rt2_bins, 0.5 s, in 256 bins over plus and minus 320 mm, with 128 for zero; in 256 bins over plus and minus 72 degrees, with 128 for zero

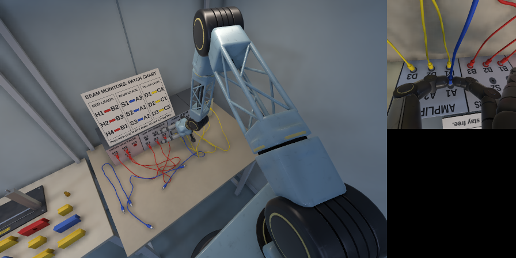R 782 -178 102, 63 7 -77, 6 99 14, 6, tips 0 -18 158, 30 126 156, 0 12 161, -30 127 154. Camera 142 217 952, 51 -42 -75, -64 -77 0

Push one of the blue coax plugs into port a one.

0 131 129 127 128 128 128 255 128 128 128 128 128 128 128 128 128 128 128 128
